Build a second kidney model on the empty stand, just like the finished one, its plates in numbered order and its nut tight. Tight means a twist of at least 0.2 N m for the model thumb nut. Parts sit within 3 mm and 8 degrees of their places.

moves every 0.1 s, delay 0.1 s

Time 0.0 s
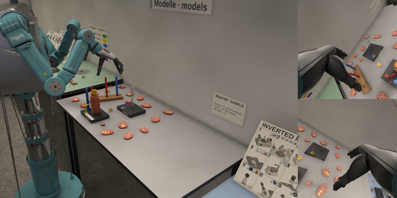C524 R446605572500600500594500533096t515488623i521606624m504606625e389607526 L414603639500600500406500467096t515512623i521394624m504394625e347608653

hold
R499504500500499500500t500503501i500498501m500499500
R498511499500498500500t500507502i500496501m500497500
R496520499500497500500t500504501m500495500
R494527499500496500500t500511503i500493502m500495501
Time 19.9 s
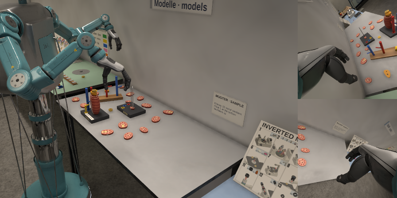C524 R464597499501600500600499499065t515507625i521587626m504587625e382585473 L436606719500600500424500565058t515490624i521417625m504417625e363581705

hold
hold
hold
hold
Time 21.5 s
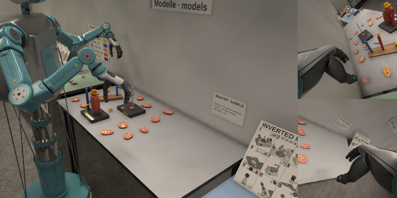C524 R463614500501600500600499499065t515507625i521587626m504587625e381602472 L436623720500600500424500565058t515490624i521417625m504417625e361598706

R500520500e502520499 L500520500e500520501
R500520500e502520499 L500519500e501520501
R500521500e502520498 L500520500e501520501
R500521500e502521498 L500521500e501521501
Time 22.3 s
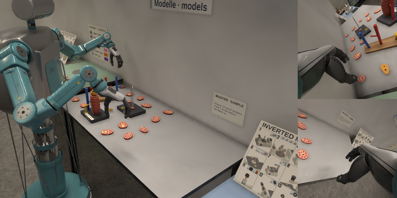C524 R464632500501600500600499499065t515507625i521587626m504587625e382620471 L436641720500600500424500565058t515490624i521417625m504417625e361615706

R500520500e502520498 L500520500e500520501
R500520500e502520497 L500520500e500521501
R500517500e503520497 L500517500e501521501
R500512500e505517497 L500512500e501518502
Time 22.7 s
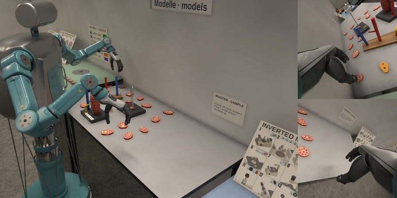C524 R464641500501600500600499499065t515507625i521587626m504587625e383629470 L436649720500600500424500565058t515490624i521417625m504417625e361624706

L500506500
hold
hold
R499502500
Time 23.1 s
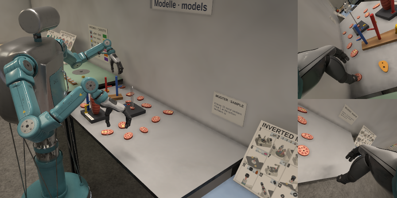C524 R464642500501600500600499499065t515507625i521587626m504587625e384631469 L436651720501600500424500565058t515490624i521417625m504417625e361627707

L500501500
hold
L501504500
L503510502
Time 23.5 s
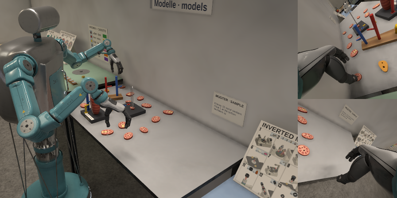C524 R463642500501600500600499499065t515507625i521587626m504587625e384631469 L436652720500600500424500565058t515490624i521417625m504417625e361627707

L506517504
L508522505t500499500i500501500
L509528506500500499500
L511533508
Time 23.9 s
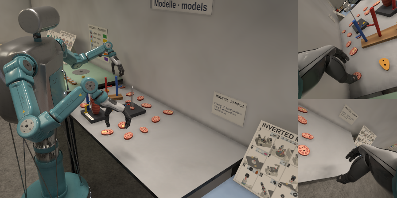C524 R463643500501600500600499499065t515507625i521587626m504587625e384631469 L439659722500600500424500565058t515489624i521417625m504417625e364628705

L512534509499500499500
L512533508
L510528507m500501500
L508522505
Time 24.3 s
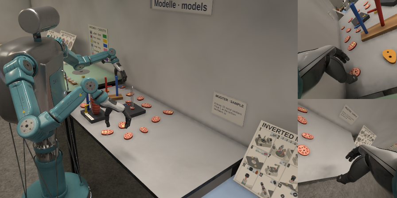C524 R463643500501600500600499499065t515507625i521587626m504587625e384631469 L443673725501600498424502565057t515489624i521418625m504417625e371629703

L505514504
L503509502
hold
hold
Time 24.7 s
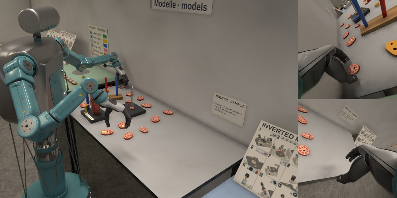C524 R463643500501600500600499499065t515507625i521587626m504587625e384631469 L445679727501600499424502565056t515489624i521418625m504417625e373629702

L500500500
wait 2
L501502500
L501505500
L501508500
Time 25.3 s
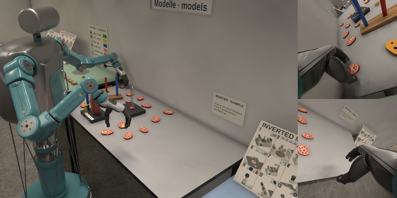C524 R463643500501600500600499499065t515507625i521587626m504587625e384631469 L446680727502600499424502565056t515489624i521418625m504417625e374630702

L501510501
L501509501
L501506501
hold
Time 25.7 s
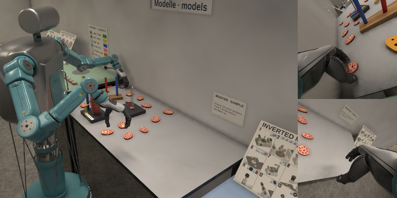C524 R463643500501600500600499499065t515507625i521587626m504587625e384631469 L446683727501600499424502565056t515489624i521418625m504417625e375630702

L500501500
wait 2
Li500501500
Lt500495500i500505500m500505500
hold
Lt500495500i500505500m500505500
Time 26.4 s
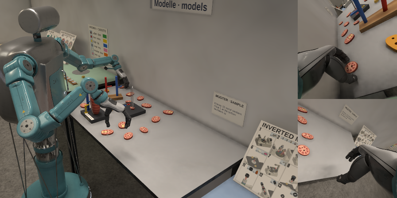C524 R463643500501600500600499499065t515507625i521587626m504587625e384631469 L446684727502600499424502565052t515487625i521420625m504420625e375630701

Lt500496500i500505500m500505500
Lt500496500i500505500m500505500
Lt500496500i500505500m500505500
Lt500496500i500505500m500505500
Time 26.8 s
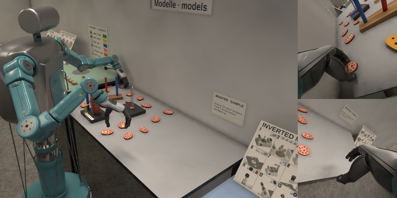C524 R463643500501600500600499499065t515507625i521587626m504587625e384631469 L446684727502600499424502565041t515482625i521426625m504426625e375630701

Lt500496500i500505500m500505500
Lt500495500i500505500m500505500
Lt499500500i500505500m500505500
Lt500495499i500502499m500501499
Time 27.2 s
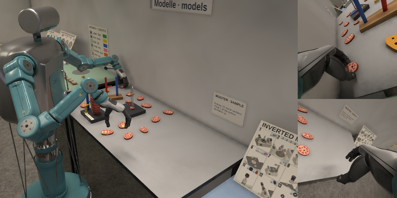C524 R463643500501600500600499499065t515507625i521587626m504587625e384631469 L446684727502600499424502565034t516480625i521431626m504431626e375630701

Lt500490498i500504499m500501499
Lt501484496i500506498m500502498
Lt501486497m500504499
Li500509498m500506499
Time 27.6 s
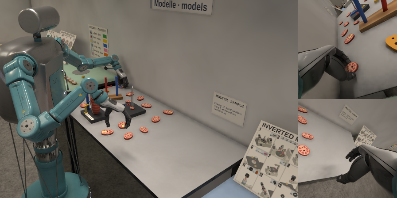C524 R463643500501600500600499499065t515507625i521587626m504587625e384631469 L446684727502600499424502565032t515478624i521431625m504431625e375630701

L500496500
L500491500
L499484499i499509498m500505498
L497478497
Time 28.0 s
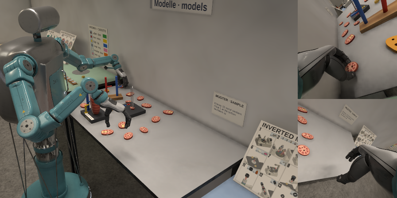C524 R463643500501600500600499499065t515507625i521587626m504587625e384631469 L446682727502600499424502565031t516478624i522432625m504431626e375630702

L490477491
L482480484
L479484481
L481488483
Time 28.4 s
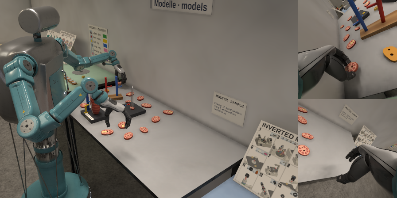C524 R463643500501600500600499499065t515507625i521587626m504587625e384631469 L441672722502600500424502565031t516478624i521432625m504431625e363632703

L486492487
L490495490
L494497494
hold
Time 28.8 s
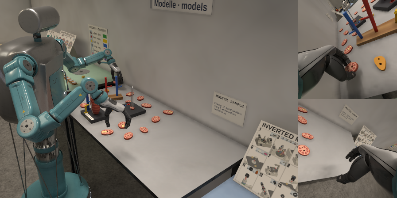C524 R463643500501600500600499499065t515507625i521587626m504587625e384631469 L435669717502600499424502565031t516478624i521432625m504431625e357634702

hold
hold
R500498500 L501498500
R500493500e500493499 L500494499e499494500
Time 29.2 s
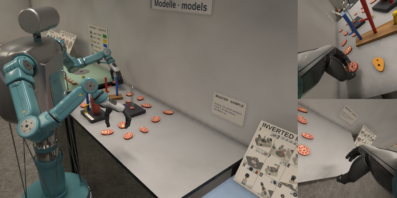C524 R463642500501600500600499499065t515507625i521587626m504587625e384631469 L435668717502600499424502565031t516478624i521432625m504431625e358633702

R500487500e499486500 L500488499500500499500e498487501
R499481500e498480500 L500481500e498480501
R499477500e499477501 L500477500e499477502
R500473500e500475501 L500473500e500475502
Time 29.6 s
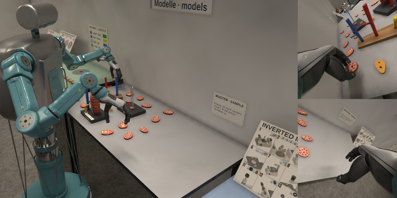C524 R463634500501600500600499499065t515507625i521587626m504587625e384623469 L435661716503600499424503565031t516478624i521432625m504431625e357626703

R500474500e500476501 L500474500e499475502
R500477500e499477501 L500477500e500477501
R500479500e498479501 L500479500e500478500
R501481500e497479501 L500481500e500478500
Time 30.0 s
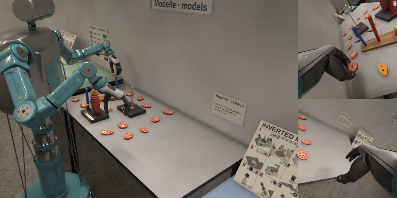C524 R463624500501600500600499499065t515507625i521587626m504587625e384613470 L435650716502600499424503565031t516478624i521432625m504431625e357616703

R500481500e497479501 L500480500e499478500
R500479500e498479501 L500479500e500478500
R500478500e499478501 L500478500e500477501
R500479500e498478501 L500479500e500477501
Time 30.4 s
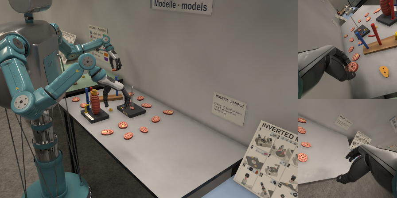C524 R463616500501600500600499499065t515507625i521587626m504587625e383606470 L435643716502600499424503565031t516478624i521432625m504431625e356609703

R500480500e498479501 L500480500e500477500
R500480500e498478501 L500479500e500477500
R500478500e499477501 L500478500e500477501
R500478500e499478501 L500478500e500477501
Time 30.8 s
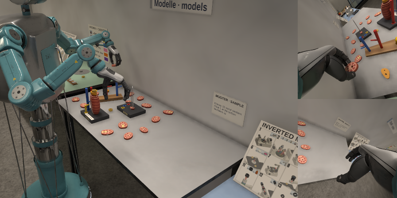C524 R463606500501600500600499499065t515507625i521587626m504587625e382594471 L435632716502600499424503565031t516478624i521432625m504431625e356597704

R500480500e499479501 L500479500e500478500
R500482500e498480501 L500481500e500478500
R500486500e497481501 L500486500e500479499
R501491500e497487501 L500491500e500486499
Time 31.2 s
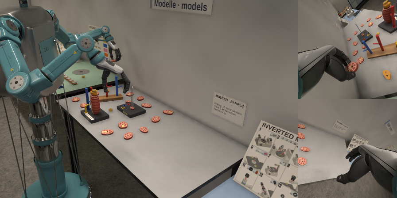C524 R463598500500600500600500499065t515507625i521587626m504587625e382585471 L435625716502600499424503565031t516478624i521432625m504431625e356587703

hold
R500500500 L500500500
hold
hold
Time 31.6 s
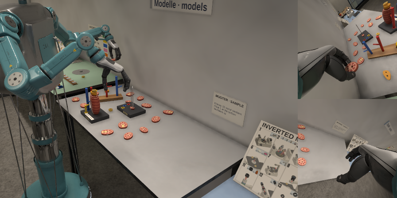C524 R463598500500600500600500499065t515507625i521587626m504587625e381584471 L435624716502600499424503565031t516478624i521432625m504431625e356586703

hold
B502496507
B508487521
B516477539
B522468552
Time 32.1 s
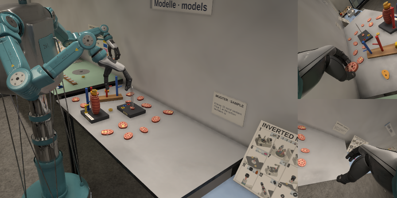C524 R469597502501600500600499504065t515507625i521587626m504587625e392584469 L431624718503600499421503562031t516478624i521432625m504431625e352586699

B525464559
B525465559
B522469552
B516477539
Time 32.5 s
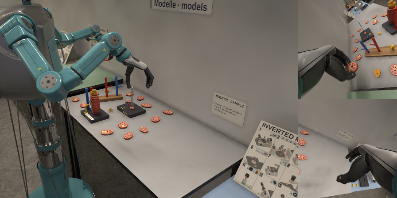C524 R493598511500600500598500521065t515507625i521587626m504587625e422584465 L418624716503600500412503547031t516478624i521432625m504431625e342586684

B509488521
hold
hold
hold
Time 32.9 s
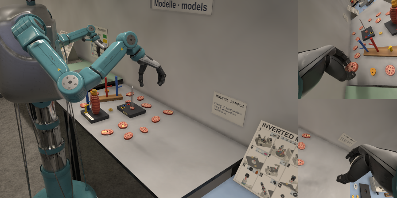C524 R500598515500600500596500527065t515507625i521587626m504587625e429584465 L414624715503600500409503542031t516478624i521432625m504431625e341586681

hold
hold
hold
hold
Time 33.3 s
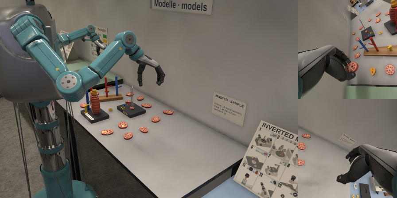C524 R500598515500600500596499526065t515507625i521587626m504587625e428584465 L414624716503600500409503542031t516478624i521432625m504431625e341586681

L503500494500498500500
L508500486500495500500t499488498
L514500478500492500500
L517500473500489500500
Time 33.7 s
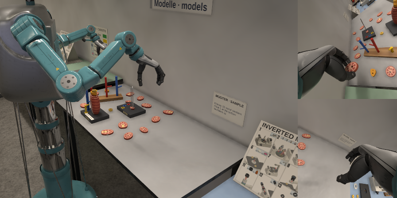C524 R500598515500600500596499526065t515507625i521587626m504587625e428584465 L416624712502600500407502538031t515478624i521432625m504432625e340589679

L521501467499487499500
L523501463499486499500t501487498
L524502461500486500500
L524502460500485500500
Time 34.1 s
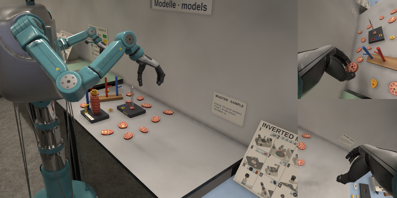C524 R500598515500600500596499526065t515507625i521587626m504587625e428584465 L425624698503600500402503519031t514478624i521432625m504432625e339595673

L524501460499485499500e511519480
L524500461499485499500e516519479
L524500460500485499500e519518479
L525499459500485499500t502487497e522517477
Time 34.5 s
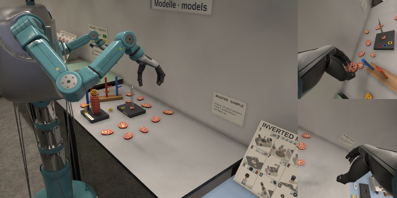C524 R500598515500600500596499526065t515507625i521587626m504587625e429584465 L435625681503600500400503497031t514478625i521432625m504432625e345603664

L524500459499486499500e525516474
L524501460499486500500
L524501461500485500500
L525500461500485500500
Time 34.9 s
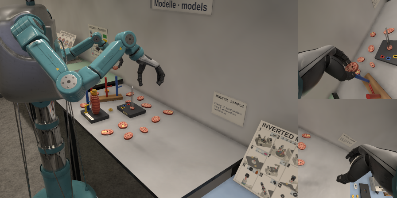C524 R500598515501600500596499526065t515507625i521587626m504587625e429584465 L445625663503600500403503476031t515478624i521432625m504432625e356609653

L525499461500485499500
L525499461500485499500
L524500461500485500500e529498480
L523500462500486500500e530492494
